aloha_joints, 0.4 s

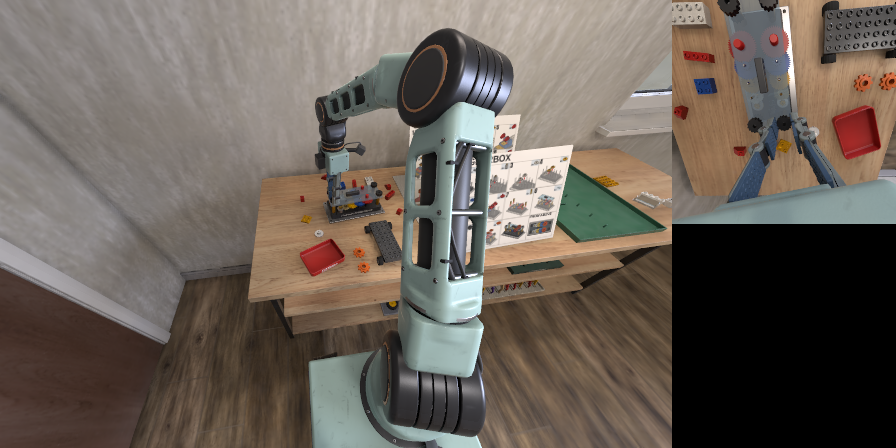R joints 15 36 30 87 -20 63 -85, 573 52 103, 0 -1 -100, -97 -26 0, 23. Torso joints 229. Base. Head -8 48. Camera -2 124 604, 66 -9 -74, -14 -99 0
[0.262, 0.635, 0.529, 1.513, -0.352, 1.093, -1.488, 0.17, 0.229, 0.000, 0.000, 0.000, -0.138, 0.836]

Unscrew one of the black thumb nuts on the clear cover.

[0.374, 0.677, 0.703, 1.519, -0.469, 1.116, -2.201, 0.07, 0.229, 0.000, 0.000, 0.000, -0.136, 0.834]
